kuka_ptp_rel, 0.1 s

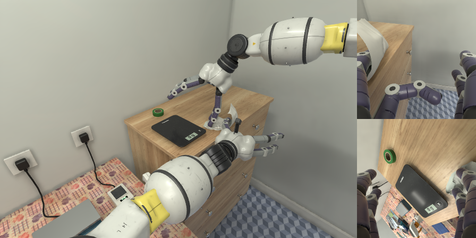R joints -55 142 43 70 -37 51 -35, 962 -406 1038, 38 40 -83, -61 -56 -55, 202, tips 30 -117 235, 29 116 235, -29 116 235, -29 -117 235. L joints 82 -15 -99 61 -131 4 -50, 733 -566 946, 27 -94 -22, -96 -29 5, 202, tips 29 125 233, 29 -117 235, -29 35 156, -29 117 235. Torso joints 555. Camera 308 116 1485, 71 -47 -52, -57 -82 -2

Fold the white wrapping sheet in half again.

R: PTP_REL {A1 -0.01, A2 -0.06, A3 0.01, A4 0.01, A5 0.01, A6 0.00, A7 -0.04}
R: SET_index({index_x 0.0, index_y 1.5, index_z -0.5})
L: PTP_REL {A1 -0.27, A2 0.42, A3 1.03, A4 0.77, A5 -0.20, A6 1.33, A7 0.15}
